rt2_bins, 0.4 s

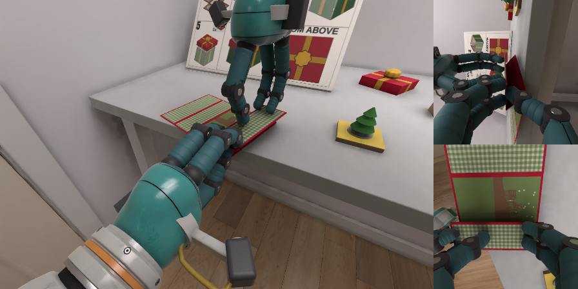R 441 -10 45, -3 -4 -100, 82 -57 0, 40, tips 0 -29 145, 12 28 146, -12 28 147. L 372 25 25, 93 -38 0, 0 0 -100, 0, tips 0 8 145, 12 -6 146, -12 -5 146. Base. Head 8 38. Camera 187 12 170, 78 11 -62, 14 -99 0

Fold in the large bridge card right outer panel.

0 127 126 124 128 129 126 174 128 128 128 128 128 128 128 128 128 128 128 128 128 128 128 255 128 128 128 128 128 128 128 128 128 128 128 128 128 128
